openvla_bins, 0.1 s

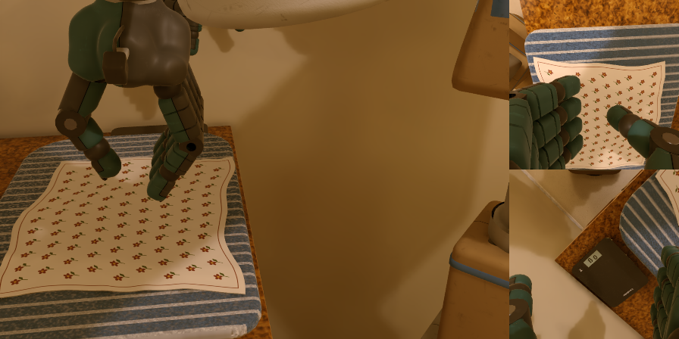R -91 -275 1066, 2 89 46, -62 37 -69, 156, tips 0 -96 181, 43 93 184, 14 93 184, -14 93 184, -43 93 184. L -133 -13 612, -8 85 51, -99 -3 -11, 32, tips 0 30 181, 43 -27 184, 14 -27 184, -14 -27 184, -43 -27 184. Camera 515, -1 -89 -46

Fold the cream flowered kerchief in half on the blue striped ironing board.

128 128 128 128 128 128 255 128 128 128 128 128 128 128 128 128 128 128 128 128 128 128 133 127 126 126 130 124 52 128 128 128 128 128 128 128 128 128 128 128 128 128 128 128
